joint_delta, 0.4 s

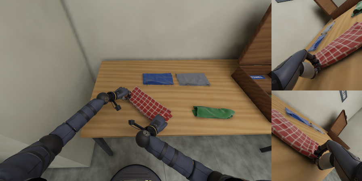R joints 6 16 -57 105 -45 -102 90, 416 -139 21, 27 -27 -93, 70 -60 38, 0, tips 16 41 123, 23 53 124, 6 52 124, -10 43 56, -22 42 51. L joints 29 23 -44 75 60 -28 -28, 610 58 22, 26 -26 -93, -66 65 -37, 0, tips 15 -42 122, 23 -54 125, 6 -54 123, -11 -43 56, -22 -42 51. Torso joints 774. Base. Head 0 50. Camera 127 0 681, 64 0 -77, 0 -100 0

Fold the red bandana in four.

R486490501501483500497500t500507497i499496499m500497498r500500500l500500500 L490513502515504501499500t501493498i499504499m500502499r500500500l501501501 B500500500 E500501
